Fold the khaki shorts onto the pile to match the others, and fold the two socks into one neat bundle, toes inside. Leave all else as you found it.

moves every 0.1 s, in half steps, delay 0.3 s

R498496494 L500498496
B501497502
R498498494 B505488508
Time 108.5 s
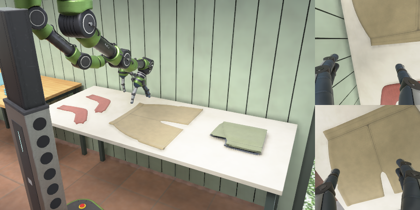C523 R468674686500600500569500573126t500425646i512574647m488574647e446591623 L446668747533588535440548436126t500575645i512426647m488426647e379606675

B510475516
B515463523
B519454529
B522446534
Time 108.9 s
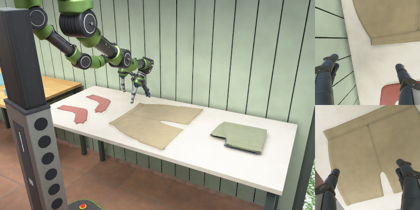C523 R468674687500600500568500574126t500425646i512574647m488574647e448591623 L446668747533588535441548435126t500575645i512426647m488426647e380606675

B524441538
L496498500 B525440539
B525441538
L494498500 B523444536
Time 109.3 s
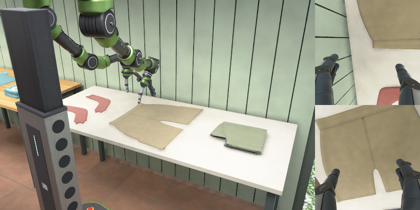C523 R480674688500600500561500579126t500425646i512574647m488574647e463591623 L453668746529588538446548430126t500575645i512426647m488426647e391605669

B520450533
B517459527
B513470519
B507481512
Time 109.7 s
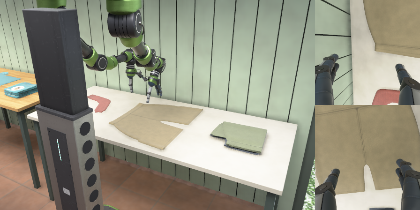C523 R492674691500600500552500586126t500425646i512574647m488574647e482591625 L458668746525588541454548425126t500575645i512426647m488426647e405605663

hold
hold
hold
hold
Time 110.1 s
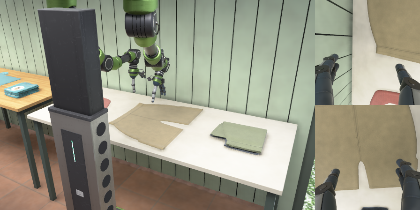C523 R498675693500600500547500588126t500425646i512574647m488574647e492591627 L461668746522588542458548423126t500575645i512426647m488426647e414606660

hold
hold
hold
hold
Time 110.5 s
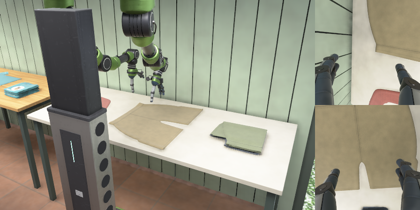C523 R496674693500600500547500588126t500425646i512574647m488574647e492591627 L459668746523588542458548423126t500575645i512426647m488426647e414606660

hold
R504510496512496493500t500501500i500499500m500499500 L491498485494490496500t500498500i500502500m500502500
R512524495523490486500t500504501i500497501m500497501 L484502475490482495500t500495501i500504501m500504501
R517534491531486482500t500503500i500498500m500498500 L482504467485474493500t500497500i500503500m500503500
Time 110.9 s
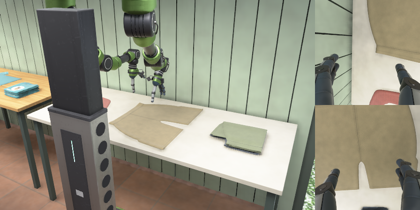C523 R497674693500600500547500588126t500425646i512574647m488574647e493591627 L461668746523588542458548423126t500575645i512426647m488426647e414606660

R517532489533484480500t500506502i500495501m500495501 L481504463485474493500t500493503i500505502m500505502
R515530487533482478500t500501499i500498499m500498499 L483504463483472493500t500498499i500502499m500502499
R515532485529478478500t500505501i500497501m500497501 L482506465483472493500t500495501i500503501m500503501
R519530483521474479500t500514503i500490503m500490503 L482506465486470495500t500487502i500509502m500509502
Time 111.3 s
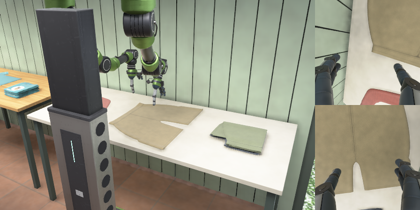C523 R499679693507599513542485590125t500429646i512571647m488571647e491601619 L458669743521590539469544416124t500571646i512430647m488430647e412607658

R521528483513468481500t500503499i500497499m500497499 L480506465486470495500t500499499i500501499m500501499
R521522479505466484500 L479508463486470495500t500497500i500503500m500503500
R520518471499464484500t500497498i500501498m500501498 L480506465485470493500t500504497i500497498m500497498
R516512465495462486500t500501500 L480506465485470493500t500500499i500500499m500500499
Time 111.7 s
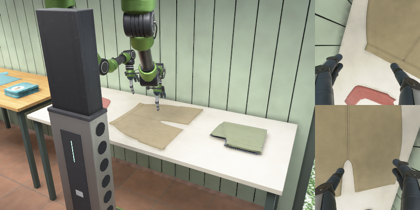C523 R502684691516594530526467591108t500438648i512564649m488564649e488612606 L455670736518592534486537408108t500561648i512436649m488436649e409610656

R513510459491462487500t500510502i500492502m500492502 L482506465488470495500t500491501i500508501m500508501
R509508455491462487500t500501500i500499500m500499500 L482508465488470495500t500500499i500501500m500501500
R507510451491462487500t500508501i500493501m500493501 L482508465488470495500t500493501i500505501m500505501
R505510450491462487500t500498498i500500499m500500499 L482510465488468495500t500502499i500500499m500500499
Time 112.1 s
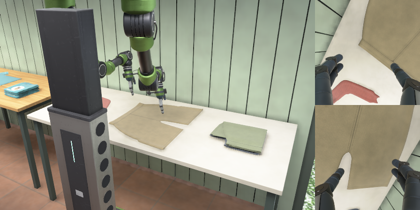C523 R506687687517593533502466594110t500437646i512564647m488564647e486617600 L451672731516594529505528404110t500563646i512436647m488436647e406614652

R505508450491462487500t500501500i500499500m500499500 L482510465488468495500t500497500i500501500m500501500
R502508448493462486500t500511500i500492500m500492500 L482512465488466497500t500488501i500508501m500508501
R500506448493462486500t500502499i500497499m500497499 L482510465490468497500t500498499i500502499m500502499
R500506446491462487500 L482510465490468497500t500502499i500501499m500501499
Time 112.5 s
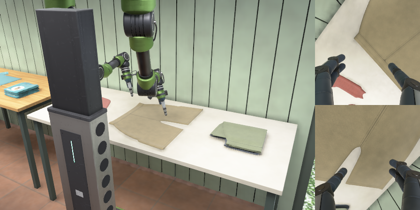C523 R507689679517593532477472593100t500442646i512559648m488559648e485621592 L448674725513596524524521405101t500558646i512441648m488441648e403617648

R500504446491462487500t500502500i500498500m500498500 L484510465490466497500t500503499i500501499m500501499
R500504446491462487500t500499500i500501500m500501500 L482512465490466497500t500496500
R500504446491462487500t500505500i500496500m500496500 L481512463490466497500t500488500i500507501m500507501
R500504446491462489500t500500499i500498499m500498499 L482510465492466497500t500499500i500501500m500501500
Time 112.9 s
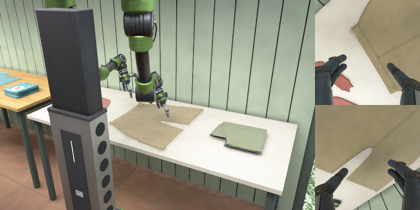C523 R507691670517593531453479586093t500445646i512555647m488555647e483625582 L445676719511597520543514411094t500555646i512444647m488444647e399620643

R500506446491460489500t500505500i500496500m500496500 L482508465492466497500t500493500i500507500m500507500
R502506448491460489500t500501500i500498500m500498500 L482508465492466497500t500503499i500501499m500501499
R502506448491460489500t500506500i500495500m500495500 L481510463492464497500t500496500i500501500m500501500
R502504448491462489500t500501500i500498500m500498500 L481512463492464499500t500502500i500501500m500501500
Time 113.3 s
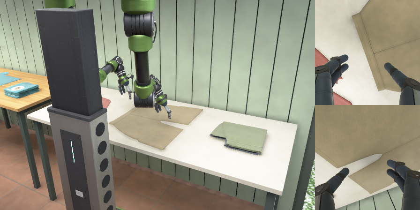C523 R507691660516594530433488573087t500448646i512552647m488552647e482628572 L441678713509598517561508421084t500549646i512448647m488448647e396623637

R500504448491462489500t500506500i500495500m500495500 L482512465492464499500t500499500i500504500m500504500
R500504446491462491500t500501500i500498500m500498500 L484512465494464498500t500496500i500503500m500503500
R500504446489462491500t500506500i500495500m500495500 L484514465494464498500t500498500
R500504444489462493500t500500499i500498500m500498500 L483516463494464498500t500496500i500503500m500503500
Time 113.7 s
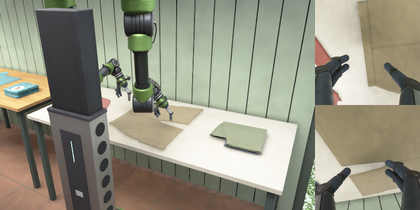C523 R508692651516594529417497555079t500452646i512548647m488548647e481630560 L438680707507599513577503436080t500547646i512450647m488450647e393626630

R498504444487462493500t500505499i500496500m500496500 L481516463494464498500t500490499i500509500m500509500
R496506444487460493500t500500499i500498500m500498500 L481516463494462498500t500499500i500500499m500500499
R496506446487460493500t500502500i500497500m500497500 L484514465494462498500t500492499i500506499m500506499
R496506444490460495500t500504500i500497500m500497500 L484514467494462498500t500503500i500501500m500501500
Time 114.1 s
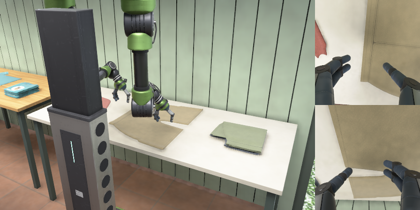C523 R508693642514596526406504534072t500456645i512545647m488545647e481630549 L435683701505599510589500455072t500544646i512454647m488454647e390628622

R496504444488462495500t500503501i500497500m500497500 L484516467494462498500t500501500i500504500m500504500
R496504442488462497500t500505500i500496500m500496500 L484516467494462500500
R496502442488462497500t500510499i500492499m500492499 L484516467494462500500t500498500i500503500m500503500
R496504440488462499500t500503500i500498500m500498500 L484516465496462500500t500495500i500503500m500503500
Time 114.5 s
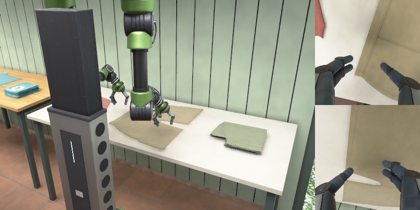C523 R507694632512597522401510510065t500459645i512541647m488541647e480629538 L432685695504600507597498477063t500539645i512459646m488459646e387630613

R494504440488460499500t500507500i500494500m500494500 L483518463496462500500t500497500i500503500m500503500
R494504440488460499500t500497501i500500501m500500501 L485518463496460500500t500495500i500504500m500504500
R494502440488460499500t500499500i500498500m500498500 L486520465496460500500t500489498i500510499m500510499
R494504440486462501500t500498500 L484520465496460500500t500498500i500502500m500502500
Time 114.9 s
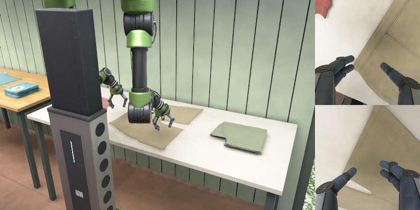C523 R507695622509598516402511485053t500466645i512536646m488536646e480627527 L429689689503600504600497500058t500537645i512462646m488462646e384630605

R494504440486462501500t500501500i500497500m500497500 L484520465498460500500t500492499i500506500m500506500
R494506440486462503500t500505500i500497500m500497500 L483520463498460500500t500503501i500500501m500500501
R494504440488460505500t500503500i500497500m500497500 L483520463498460502500t500501500
R494504440488460505500t500505499i500496499m500496499 L481522463496460502500t500502501i500501500m500501500
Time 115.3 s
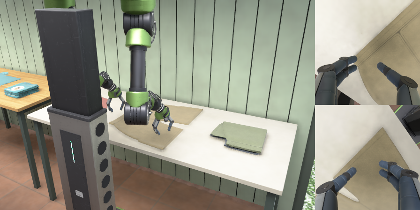C523 R506696613506599511407510464052t500466645i512534647m488534647e477624517 L427692683502600502598498522045t500530645i512468646m488468646e381630597

R492502442488464505500t500511497i500490498m500490498 L484520467498462502500i500501500m500501500
R493502460492474503500t500499500i500499500m500499500 L488512477500474500500
R497500480t500496501 L495506488500486500500
hold
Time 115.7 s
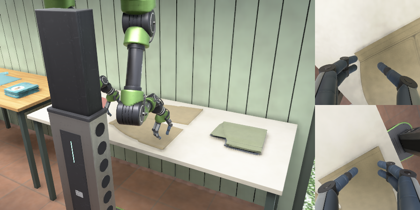C523 R505697602502600504419504442044t500469645i512531646m488531646e472619509 L424696677501600501589499545045t500531645i512469647m488469647e378629589

hold
hold
hold
R496504500 L500504496
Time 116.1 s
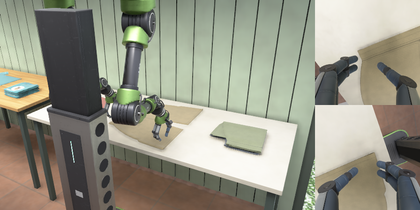C523 R504697597501600500426501433043t500469645i512529646m488529646e468617506 L423697674500600500583499556044t500531646i512470647m488470647e376628585

R494506500 L502508496
R492508503500498502500 L504510494
R492508503 L504510494
R490510503 L504510494
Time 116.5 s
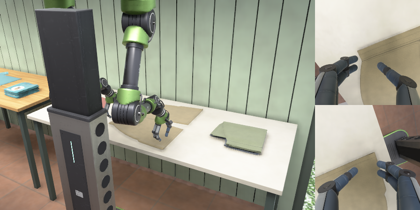C523 R504697597501600500426501433043t500469645i512529646m488529646e468617506 L423698674500600500583500556044t500531646i512470647m488470647e376628585

R490510503500498500500 L504512496
R492510503 L504512496500502500500
R492510505 L502512496
R494512504500498500500 L502510496
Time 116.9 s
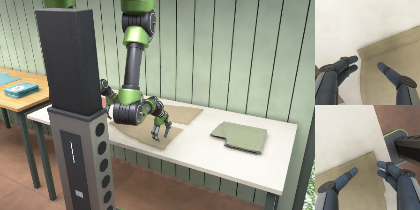C523 R502699598500600500426500433043t500469645i512529646m488529646e469618506 L424700673500600500583500556044t500531646i512470647m488470647e376628585

R494512502 L502510498
R494512500 L502512498
R496512500 L500512498
R498514500 L500514498
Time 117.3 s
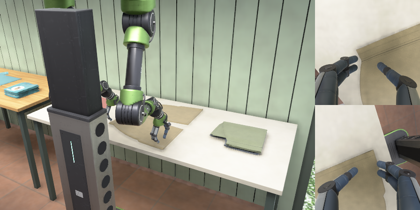C523 R501701598500600500427500432043t500469645i512529646m488529646e471618506 L424702673500600500584500555044t500531646i512470647m488470647e376628585

R500514500 L500512498
R500514500 L500512500
R500514500 L500512500
R500514500 L500512500
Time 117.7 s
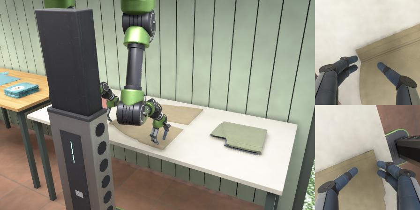C523 R500704599500600500427500431043t500469645i512529646m488529646e472619507 L424704672500600500583500555044t500531646i512470647m488470647e376628586

R500512500 L500512500
R500512500 L500512498
R500514500 L500512498
R500514500 L500512498
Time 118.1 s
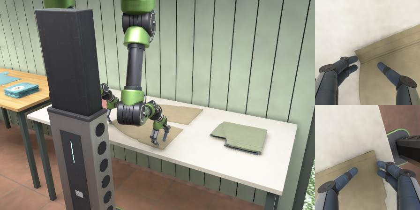C523 R501706599500600500427500431043t500469645i512529646m488529646e472619508 L424706672500600500583500555044t500531646i512470647m488470647e376628586

R500512500 L500512500
R498512500 L500512500
R498512500 L500512500
R498514500 L500512500
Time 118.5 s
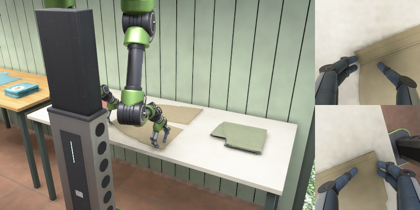C523 R501708599500600500427500431043t500469645i512529646m488529646e472620508 L424708672500600500583500555044t500531646i512470647m488470647e376629587

R500514498 L500512500
R498514498 L500514498
R500498498 L500498498
Lt500501500i500501500
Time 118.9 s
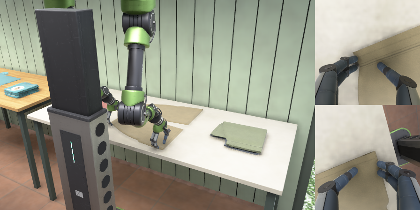C523 R500711599500600500427500431043t500469645i512529646m488529646e473620509 L424711672500600500583500555044t500531646i512470647m488470647e376629587

Rt500500501m500501501
hold
L498500500
hold
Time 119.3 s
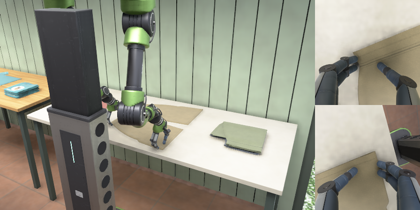C523 R500711599500600500427500431044t500469645i512530646m488530646e473620509 L424711672500600500583500555044t500531646i512470647m488470647e376629587

Lt500501500
R500502500 L500502500
R500504500 L500504500
L500506500
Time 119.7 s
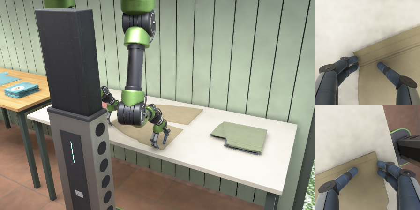C523 R501711599500600500427500431044t500469646i512530646m488530647e473620509 L424711672500600500583500555044t500531645i512470646m488470647e376629587

Rt500499500
R500504498
hold
R500506500
Rt500502499i500499500m500498499 Lt500499500i500501500m500502500
R502504500t500506499i500496500m500495499 L502506500t500493499i500506500m500506499
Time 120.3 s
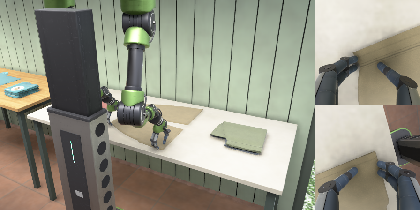C523 R501711599500600501427500431043t500469646i512530646m488530647e473620509 L424711672500600500583499555044t500531645i512470646m488470647e376629588

R502504502t500512497i500492498m500491498 Lt500485496i500511498m500512497
R502504502t500519494i500486496m500485496 L504504502t500476492i500518495m500518495
R502504502t500523492i500482495m500482495 Lt500478492i500518495m500517495
R504502502t500515495i500487497m500487497 L504502502t500487496i500512497m500511497
Rt500505500i500494500m500494500 L502502502t500496500i500505500m500504500
R502502502t500498503i500500502m500499502 L502504502t500505503i500497502m500497502
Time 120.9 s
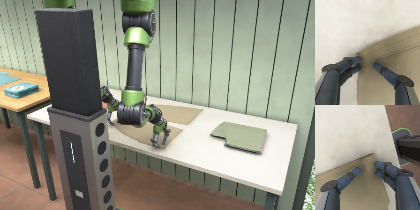C523 R501711599500600500427500431024t500480643i512522644m488521644e472620510 L425711673500600500583500555020t500518642i512480644m488481644e377629588

R502504504t500497503i500501502m500501502 L502504502t500511506i500492504m500492504
R504506504t500493503i500504502m500504502 L504506502t500514506i500490504m500490504
R504506504t500490504i500507503m500507503 L504506502t500511505m500494503
R504506504t500490504i500508503m500508503 L504508502t500511504i500492503m500496501
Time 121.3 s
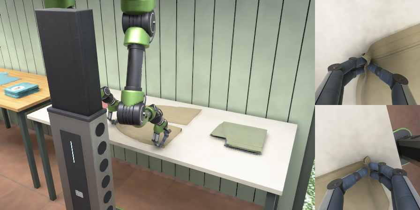C523 R501712600500600500427500431002t500492640i512511643m488511643e472621511 L426712673500600500583500555003t500509640i512489643m488489643e377629589

R504506504i500506503m500506503 L504508502t500505502i500497501m500499500
Rt500494503i500506503m500506503 L504508502498500502500t500500501i500501500m500503499
R504506504t500498501i500502501m500503501 L504506502t500494498i500505499m500508498
Rt500505498i500496499m500497499 L504506502t500488495i500511497m500512496
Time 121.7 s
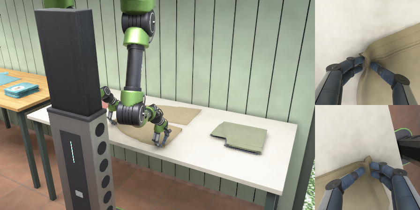C523 R502712600500600500427500431011t500485643i512514644m488514644e472621512 L426711673500600501583499555016t500515644i512483645m488482646e377629589

R504506504t500512495i500490497m500491497 L504504502t500481491i500517494m500517494
R504504504t500519491i500485494m500485494 L504504502
R504502504t500518491i500485494m500485494 L504502504t500487494i500512496m500512495
R504502502t500514493i500488495m500488495 L504504502t500489495i500510497m500511496
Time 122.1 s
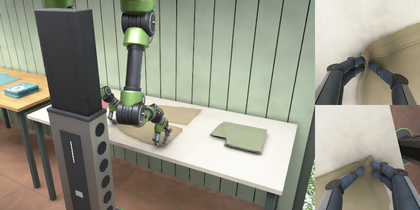C523 R503711601500600500427500431014t500484644i512516646m488516645e471621512 L427712674500600500583500555005t500510642i512487644m488488644e377629590

R504504502i500487495m500488496 L504504502t500487494i500512496m500513495
R504504504t500514493 L504504502t500486493m500514495
L504504502i500513495
R504504504i500487495m500488495 L504506502t500485492m500515494
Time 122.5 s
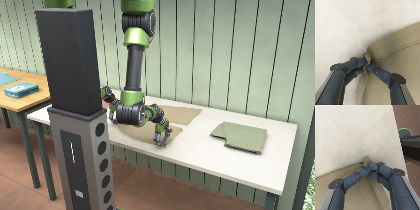C523 R503712601500600500427500431000t500494640i512508643m488508643e471622513 L428712674500600500583500555000t500506640i512492643m488491644e377629591

Rt500515493 L504506502
hold
R502506502i500486494
Rt500515492m500487494 L502504500i500513494
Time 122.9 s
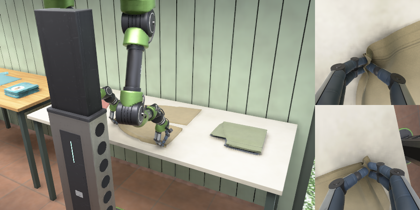C523 R504712602500600500427500431000t500494641i512508643m488507643e471622513 L428712675500600500583500555000t500506641i512492644m488491644e378629592

hold
R502504500
hold
hold
L500506500
R500504500
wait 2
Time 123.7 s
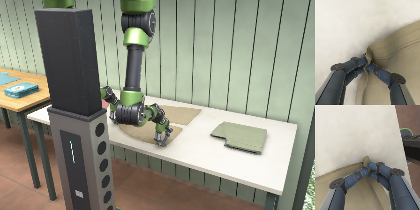C523 R504712602500600500427500431000t500494641i512508644m488508644e471622514 L428712675500600500583500555000t500506641i512492643m488491644e378629592

R500498500498500500500 L500500500498500500500
R500492500496500502500 L500494500496500500500
R500482500494500502500 L500484500494500502500
R498472496492500505500i500486494 L500474500492500503500
R496468494490500505500 L498468496490500505500
R495468490490500505500m500487494 L495466492490500505500
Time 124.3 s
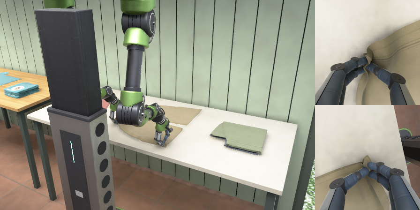C523 R504711602500600499427499431000t500494641i512508644m488508644e471622514 L428712675499600499583501555000t500506641i512492643m488491644e378629592

R493470488490500505500 L493468488488500507500
R491472485488500507500 L491470487488500507500
R491476483488500507500t500516492 L491474485488500507500
R491478483488500507500 L489478483490500505500
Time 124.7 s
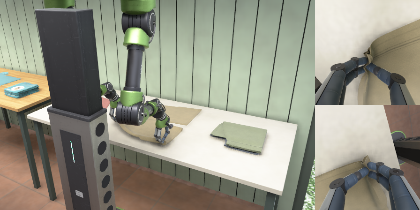C523 R503706601497600493427493432000t500494641i512508644m488507644e470622514 L428706674497600493583506555000t500506641i512492643m488491644e378630593

R491484485490500505500m500486494 L491484483490500505500
R493488488492500505500t500516491i500485493 L493488484
R495494492 L495494490496500502500
hold
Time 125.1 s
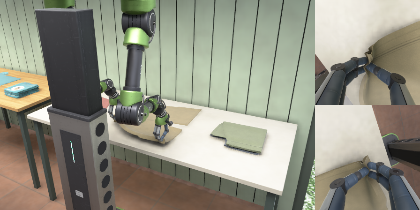C523 R502701598493599487428486432000t500494641i512508644m488507644e470622513 L426702671493599487583513554000t500506641i512492644m488491645e378630593

hold
L500498500
hold
R498500496 L500498498
R495500490498500500500 L495500492498500502500
R493500482496500500500 L491500483496500502500
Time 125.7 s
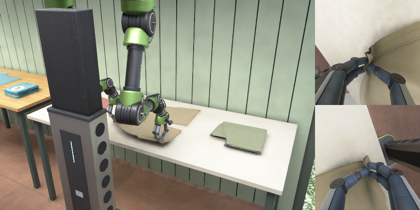C523 R501700597491598484428483433000t500494642i512508644m488507644e470622514 L426701670492598484583515554000t500506641i512492644m488491645e378630592

R488498473492500503500 L486500473492500505500
R484498465490500505500 L482500465490500505500
R479498459488502507500 L477500457488500507500
R475498452486502507500 L470500450486500507500
